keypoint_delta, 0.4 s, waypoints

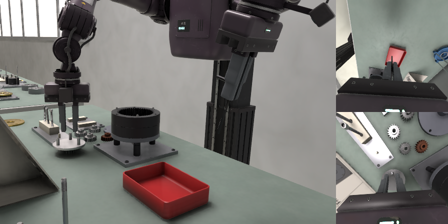R -261 230 784, 0 100 1, 99 0 17, 19. L 107 70 483, -19 97 17, -66 0 -75, 5. Base. Camera 293, 1 22 98, 100 -4 0

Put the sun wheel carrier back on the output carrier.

R502518501504500498495500497 L500500500504500503497500496 B500500500
